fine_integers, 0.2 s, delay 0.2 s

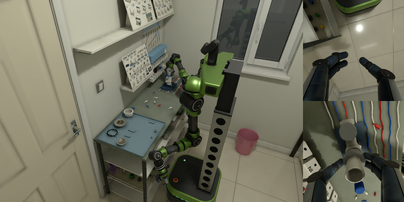R 586 -675 943, -1 1 -100, -99 17 1, 43, tips 0 -30 145, 12 30 146, -12 31 147. L 160 477 676, 0 0 -100, -94 35 0, 26, tips 0 22 146, 12 -21 146, -12 -21 146. Base. Camera -166 1298 1980, 37 -74 -56, -90 -45 0
58562,-67474,94298,20257,-23931,-221,4334,0,-2997,14462,1151,2997,14634,-1152,3098,14653,15987,47734,67566,17928,-25792,-79,2631,0,2240,14572,1152,-2101,14630,-1151,-2101,14630,0,0,0

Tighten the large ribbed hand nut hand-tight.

58669,-67454,94364,15676,-27210,-77,2884,0,-1529,14074,1151,1835,14370,-1152,1881,14433,15997,47711,67573,17926,-25791,-76,2608,0,2236,14576,1151,-2091,14635,-1151,-2091,14635,-3,-5,-4
